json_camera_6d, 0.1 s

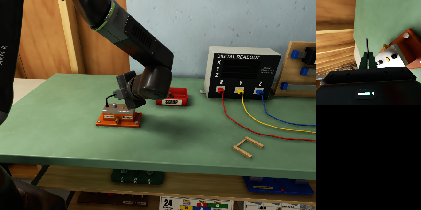R -141 -39 724, -60 7 80, 32 93 16, 4. Camera 415, 2 -87 -49
{"arm": {"position": [-0.141, -0.039, 0.724], "rotation": [0.730, -0.354, 0.585, 0.324, 0.933, 0.160], "gripper": 0.004}}

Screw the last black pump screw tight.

{"arm": {"position": [-0.139, -0.036, 0.722], "rotation": [0.757, -0.339, 0.558, 0.316, 0.938, 0.141], "gripper": 0.000}}
